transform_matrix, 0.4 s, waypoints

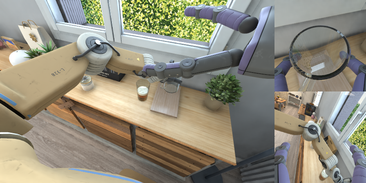R 300 54 513, 27 94 -20, 92 -19 34, 126, tips 0 -74 146, 0 74 147. L 668 52 141, 75 -29 -59, -33 -94 5, 86, tips 0 52 146, 0 -51 146. Camera 94 31 591, 63 28 -73, 40 -92 0
right matrix: -0.283 0.920 0.270 0.300 0.277 -0.191 0.942 0.054 0.918 0.341 -0.201 0.513; gripper: 0.126; thumb: 0.000 -0.074 0.146; index: 0.000 0.074 0.147
left matrix: 0.570 -0.326 0.754 0.668 -0.154 -0.944 -0.292 0.052 0.807 0.051 -0.588 0.141; gripper: 0.086; thumb: 0.000 0.052 0.146; index: 0.000 -0.051 0.146

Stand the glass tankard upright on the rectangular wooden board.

right matrix: -0.284 0.920 0.270 0.300 0.277 -0.191 0.942 0.054 0.918 0.342 -0.201 0.513
left matrix: 0.563 -0.326 0.760 0.673 -0.188 -0.945 -0.267 0.051 0.805 0.007 -0.593 0.110; gripper: 0.071; thumb: 0.000 0.024 0.143; index: 0.000 -0.005 0.137
